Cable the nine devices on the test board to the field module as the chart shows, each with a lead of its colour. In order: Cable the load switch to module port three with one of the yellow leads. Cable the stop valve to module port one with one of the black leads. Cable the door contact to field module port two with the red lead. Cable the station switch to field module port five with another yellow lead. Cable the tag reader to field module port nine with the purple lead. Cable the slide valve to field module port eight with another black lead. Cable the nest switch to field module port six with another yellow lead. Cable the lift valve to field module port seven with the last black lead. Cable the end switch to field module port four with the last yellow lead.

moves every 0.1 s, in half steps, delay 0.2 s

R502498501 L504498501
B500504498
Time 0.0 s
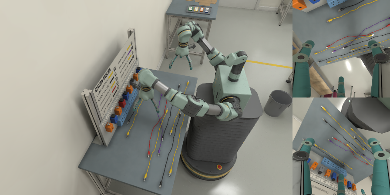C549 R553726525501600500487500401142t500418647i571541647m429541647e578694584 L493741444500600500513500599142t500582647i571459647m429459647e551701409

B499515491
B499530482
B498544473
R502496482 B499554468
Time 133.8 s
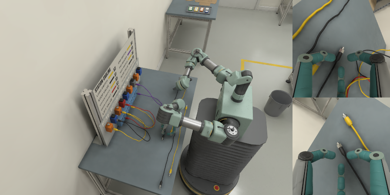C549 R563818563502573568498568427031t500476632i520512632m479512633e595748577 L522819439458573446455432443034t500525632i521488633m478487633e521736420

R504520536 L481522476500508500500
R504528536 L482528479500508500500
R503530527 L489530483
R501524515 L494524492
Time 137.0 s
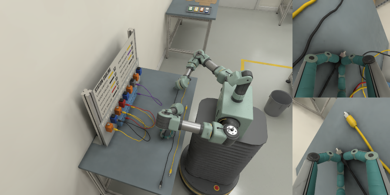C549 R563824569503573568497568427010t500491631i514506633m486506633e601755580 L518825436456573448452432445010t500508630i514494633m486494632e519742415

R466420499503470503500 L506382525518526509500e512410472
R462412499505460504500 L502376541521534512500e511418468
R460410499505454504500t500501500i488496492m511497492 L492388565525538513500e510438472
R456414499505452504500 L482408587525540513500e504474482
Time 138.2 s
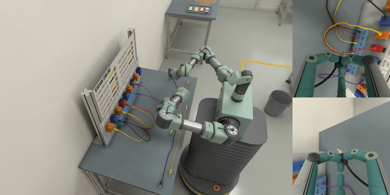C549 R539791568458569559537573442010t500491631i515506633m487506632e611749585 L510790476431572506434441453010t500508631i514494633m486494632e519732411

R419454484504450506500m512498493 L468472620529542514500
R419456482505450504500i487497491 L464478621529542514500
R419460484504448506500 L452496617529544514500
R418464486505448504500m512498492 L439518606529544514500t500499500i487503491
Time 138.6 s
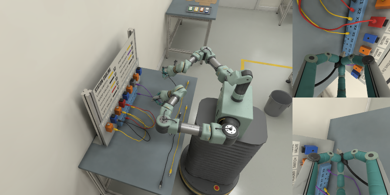C549 R525784566442566547549575456010t500491631i515506633m487506632e612750585 L504785497430564532429442460010t500508631i514494633m486494632e518748413

R413472493504450506500 L427544587531544515500
R411484498504450506500 L418568562531544515500
R409496506504454506500 L414588544529542514500
R409508510505458504500 L412598532525536513500
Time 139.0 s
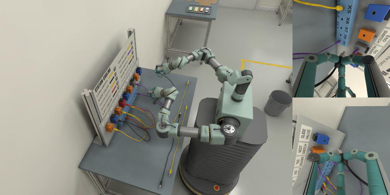C549 R511779564429564530558577472010t500491632i514506633m487506632e611751585 L495788515436552557424443468010t500508631i514493633m486494632e518762413

R414516514503470503500 L420598529518528510500
R424522516503482503500 L427592527t500496497i489505493m510504494
R440522515 L444576527
R456518510 L460556522
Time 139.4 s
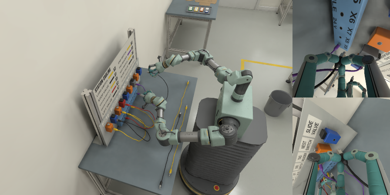C549 R495780566423562515561578488010t500491632i514506633m487506632e605755582 L479804522446540574423441476010t500508631i514493633m486494632e521777408

R475510506 L476534513
R487504500500500500500 L490516505
hold
hold
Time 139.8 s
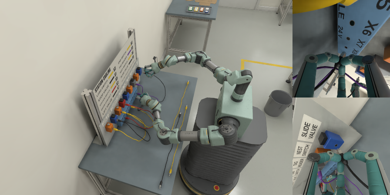C549 R489783568422561514560579489010t500491632i514506633m487506632e602756580 L474812525447539575423441476009t500507630i514493633m486494633e522779411

hold
hold
Ri487497490m512499492
hold
hold
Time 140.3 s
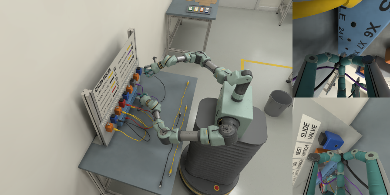C549 R488783568423562514561579489010t500491632i514506633m487506632e601756580 L474812525447539575423441476009t500507630i514493633m486494633e522780412

R503496497
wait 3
R498496499 L496498499500498500500
R493496502499502502500 L492498499500496500500
R490494503499504502500 L490498499
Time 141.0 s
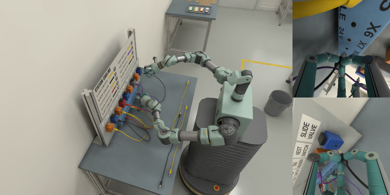C549 R488783568423562514561579489010t500491632i515506632m487506632e601756580 L474812525447539575423441476009t500507630i514493633m486494633e522780412

R491496501501504503500 L492498497502494501500
R494496500 L494498498
R496496499 L496498499
R496496501 L494498498
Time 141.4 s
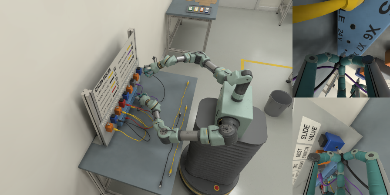C549 R487783568422561515560579487010t500491632i515506632m487506632e600757580 L472812526445539574424441474009t500507630i514493633m486494633e523780413

R496496501 L494498498500500500500
R494496500 L494498498
R494496500 L494496500
R492496499 L494496500
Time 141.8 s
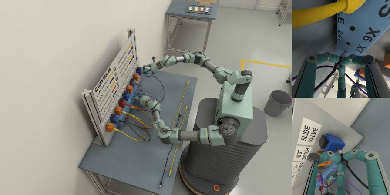C549 R486783569422561516559579488010t500491632i515506632m487506632e599757579 L471813526444539573424441473009t500507630i514493633m486494633e523780414

R492496499 L491496501
R494496500
Ri487497491
hold
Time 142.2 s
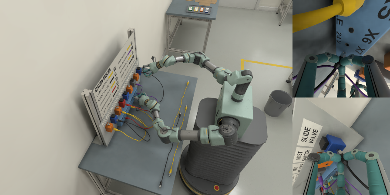C549 R485783569422561516560579488010t500491632i514507632m487507632e598757579 L470813526445539574424441474009t500506629i514493633m486494633e523780414

hold
hold
R496496499503504510500t500501500i484495489m515496490 L496496499500490500500t500496498i487507491m513506491
R494494498505508517500t500507496i479492483m521493484 L494496498502480501500t500492495i481510485m519509485
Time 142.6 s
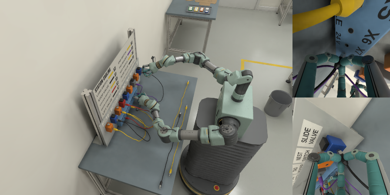C549 R485783569422561516560579488011t500491632i514507632m487507632e598757579 L469813526445539574424441474008t500506629i514493633m486494633e523779415

R492494497506510525500t500509494i476491479m523491480 L494496498502472501500t500489493i479511482m521511482
R494492500507510528500t500507495i481492485m518492486 L495494496502468501500t500490493
R496494499507510528500t500501499i493497496m507497496 L498494495501470503500t500497497i484509487m516508487
R501494498508510526500t500497501i501500500m499500500 L500496494501470503500t500508503i495503495m505502495
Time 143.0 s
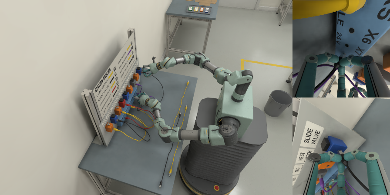C549 R484783569418554520552584487010t500493631i514508632m487507632e599759579 L469813526438539568426441466007t500504628i513492633m486493633e524782417

R503496497508510526500t500496501i502501500m498501500 L501496492503470503500t500516506i503498499m497497499
R506498496508510526500t500494501i503502500m497502500 L504498495503470503500t500517506i505496499m496496499
R508506494t500494501i504502500m496503500 L508502501504472501500t500511503i505495500m496496501
R510512495502504511500t500491501i505503501m496503501 L512506508502478501500t500504501m497497501
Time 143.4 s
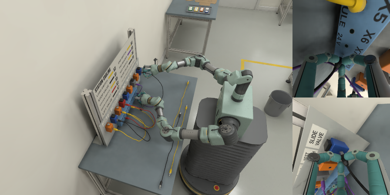C549 R484782570412539527537592488014t500489631i516508632m485508632e601766579 L468812525426537556434441453019t500517632i515492632m484491632e528788422

R508516496m499501501 L511508510502482501500i501499501
R505518498t500505500i496499500m504498500 L509512510499486502500t500494500i497502500m503501500
Rt500505500i495498500m504498500 L506508506499490502500i496503500m504502500
R501506498t500505500m504498500 L501504503i496503500m504502500
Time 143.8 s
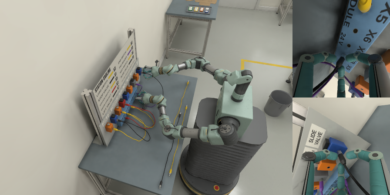C549 R485784570411535529533594489025t500481632i520511633m482510633e602769579 L469814526421537549440441446027t500521633i518489633m481489633e531791427

R499502497t500498500i496498500m504498500 Lt500501500i496502500m504502500
Ri496498500m504498500 L500498500i496502500m504502500
R496502499i496498500m500500499 L498500499i499500500m504502500
Ri496498500m499501500 Li501499500m504502500
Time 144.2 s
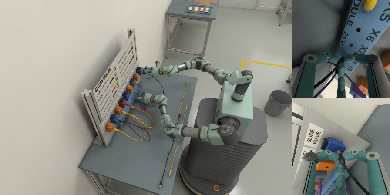C549 R485785570411534529532594488016t500484633i514508633m486508633e603770579 L470815527419536546442441444017t500516633i514492633m486492633e534792430

Rt500503498i496498497m505498497 Lm502501500
Rt500510494i489494491m513493491 Lt500494496i491505494m507504494
Rt500515490i484490485m519489485 Lt500488492i483510488m514508488
R499498497t500517489i483489484m519488484 L498498499t500484489i479512482m519511483
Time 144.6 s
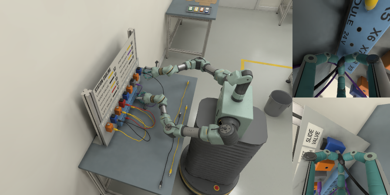C549 R485786570411534529532594488014t500483633i511507632m488507632e602770579 L470815527419536546442441444016t500518633i514492633m488494633e534792430

R496500499i483490485m518489485 L497498501
R494502500i484491486 L495500502501500498500t500484489i481511484
R489504500t500517488i484491487 L490502503i482510485
R487504502 L486504504
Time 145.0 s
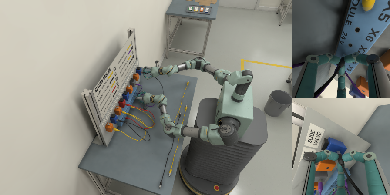C549 R484785570411534529532594489011t500484633i510505631m489506631e602770579 L469814527419536546442440444011t500517632i510495630m489495631e534791431

R482506502 L483506505
R480506503 L479506505
R480506503 L481506506
hold
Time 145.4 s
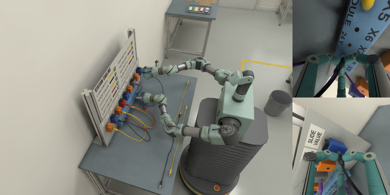C549 R484785570411534529532594489010t500484632i510505630m489506630e601770578 L469814527419535546442441444011t500516632i509494630m489494631e534791431

L483506505
Rt500515489i485490488m517489487
hold
hold
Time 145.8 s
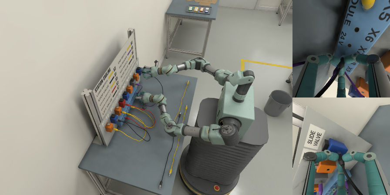C549 R483785570411534529532594489010t500484632i510505630m489506631e600770578 L468814527419535546442441444011t500516631i509494630m489494631e534790432

L493510502
L497512501
L497512503
L492512504
L488510504
L485510507
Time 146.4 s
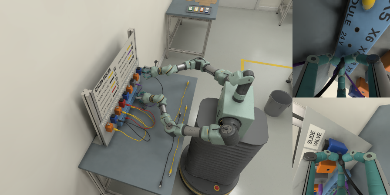C549 R483785570411534529532594489010t500484632i510506630m489506630e600770578 L468814527418535546443440444011t500516631i509494630m489494631e534791432

L483510507
Rt500516489m516488487 L481510506
hold
hold
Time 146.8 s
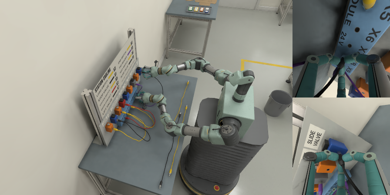C549 R483785570411534529532594489010t500484632i510505630m489506631e600770578 L468814528418535546443440444011t500516631i509494630m489494631e534790433

L483510505
Rt500516488i486490489
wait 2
R494506500 L490510503
R499506497 L498510499
L503510499
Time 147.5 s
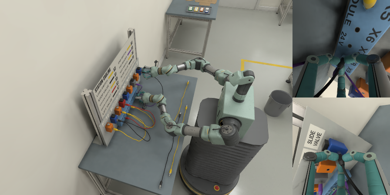C549 R483785570411534529532594489010t500484632i510505630m489506631e600770578 L467814528418535546443441444011t500516630i509493630m489494631e534790433

R501504496t500513491i489492492m512490491 L503510497t500485492i483511486m519510485
Rt500505497i496497498m505497497 L503510499t500489495i488508491m514507490
Rt500499500i500501500m500501500 Lt500496499i498502498m504501497
R499504497t500498500i501502500m499501500 Lt500502501i506497502m496496501
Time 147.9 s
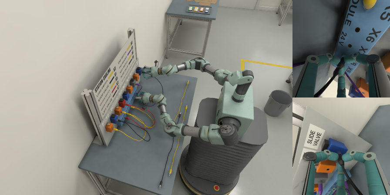C549 R483785570411534529532594489011t500484632i510505631m489505631e601770578 L468814528418535546443440444011t500517631i510494630m489495631e534791432

Rt500497500i502502500m498502500 Lt500502501i507496502m494495502
Lt500502501i507496501m494495502
Lt500501501i506497501m495495502
Rt500500499 Li506497501m496495502
